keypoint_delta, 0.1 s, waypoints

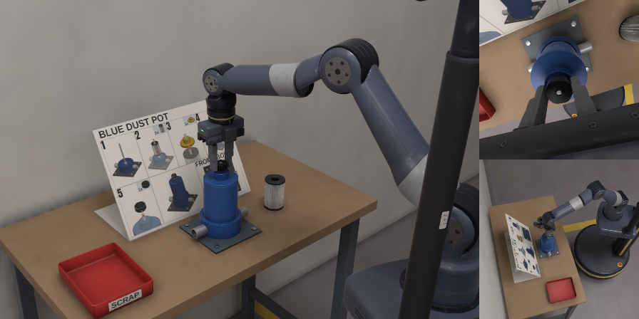R -34 664 1305, 0 100 0, 80 0 60, 35. Camera 866, 1 45 89, 100 -2 0

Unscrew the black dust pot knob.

R500501501529499520473499479
